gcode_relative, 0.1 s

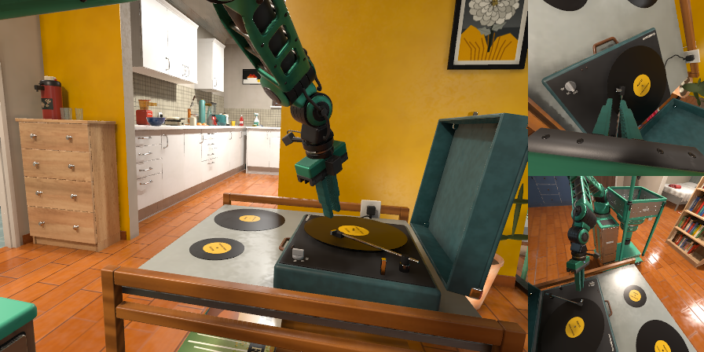R 651 740 755, 22 39 -89, 59 68 44, 18. Camera 637 -34 963, -21 96 -17, 98 21 3

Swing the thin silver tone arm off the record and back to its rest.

G91 G1 X7.0 Y2.9 Z-5.1
